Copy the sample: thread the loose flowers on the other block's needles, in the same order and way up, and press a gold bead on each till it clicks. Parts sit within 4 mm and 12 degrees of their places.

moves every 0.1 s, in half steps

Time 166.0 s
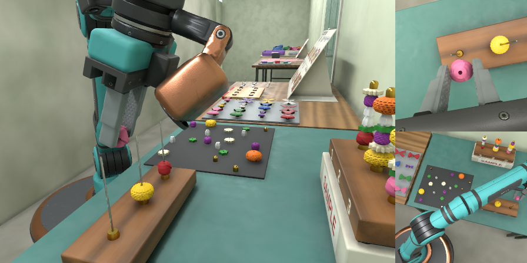C519 R474530332464593511530500595028

hold
R486498501
R474500498
R464504497
R466506497
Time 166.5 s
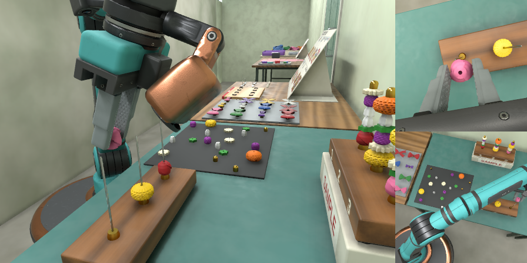C519 R471530332464593511530500595028

R476508498
R486506501
R492508503
R496512502
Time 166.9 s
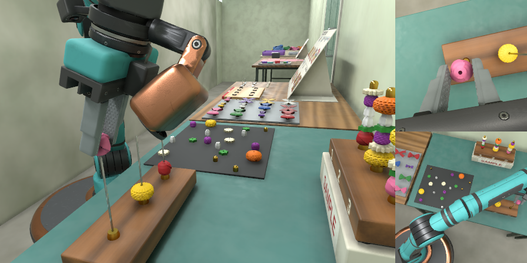C519 R468532331464593511530500595028

R498522502
R498536502
R498554502
R498572502
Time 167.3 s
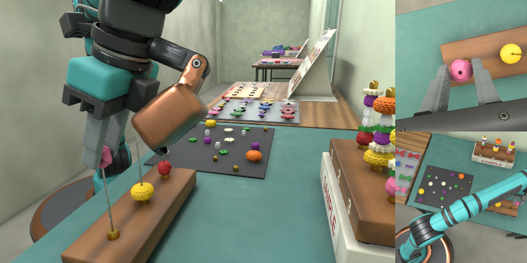C519 R468537331464593511530500595028

R498584502
R498590502
R498586502
R498578502
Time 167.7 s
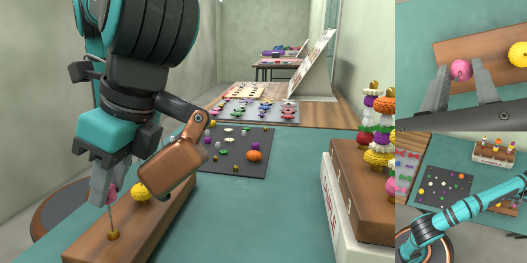C519 R468551331464593511531500595028

R498564502
R498548502
R500528502
R500514502500500500512
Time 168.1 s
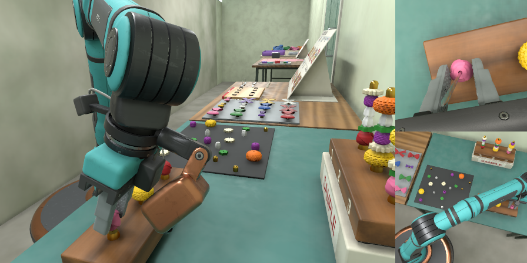C519 R468561331464593511530500595028

hold
hold
R498498502
hold
hold
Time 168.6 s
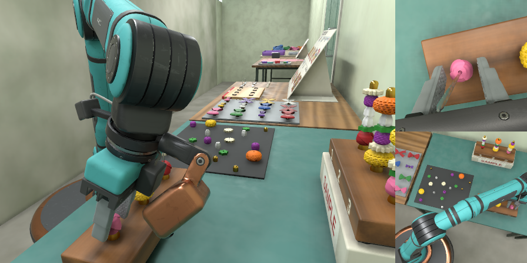C519 R468562331464593512530500595040

R524488494
R552482492
R581478514
R592482549
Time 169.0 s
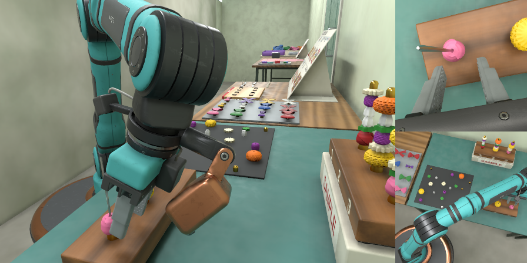C519 R476560331464593512530500595040

R583486592
R569494619500500498503
R558498634500502498500
R553502640500502498495
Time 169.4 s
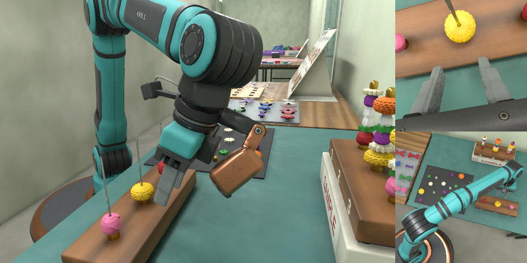C519 R487559349464593511531500595041

R551504643
R551504645500502500500
R551504643
R551504643
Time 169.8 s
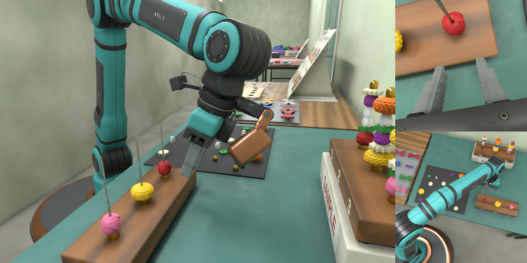C519 R496560372464593511531501595038

R553506642
R553506642502504498500
R555506642
R557506640
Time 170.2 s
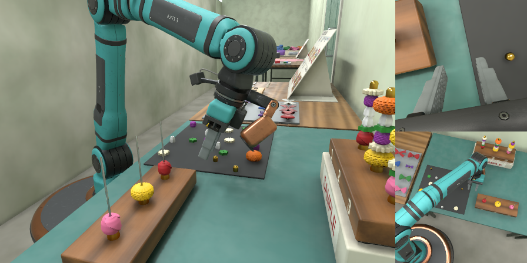C519 R505562394464593512532501595038

R557506638
R554506630500502500500
R545504611
R535502586
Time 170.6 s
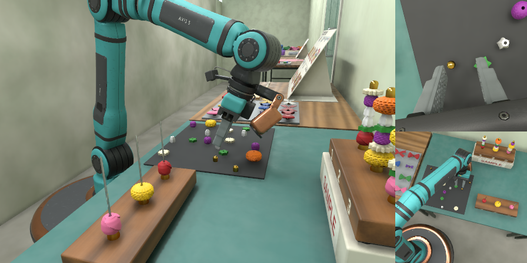C519 R513563414464593512533501594038

R522502554502502498500
R512500531
hold
R500498506500502500500
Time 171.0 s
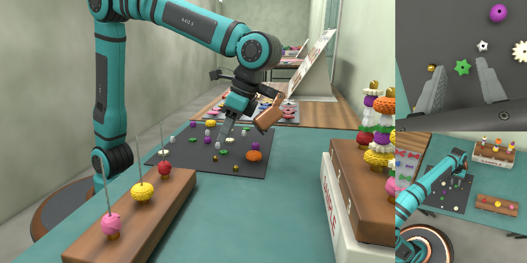C519 R515563419465593512534500594038

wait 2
R498496502
hold
R498504502
R496518500
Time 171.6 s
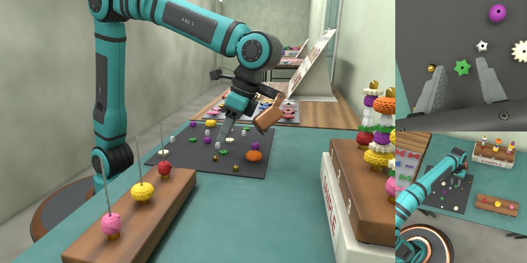C519 R515563419465593512534500594038

R496530498
R496536498
R496534500
R498530502
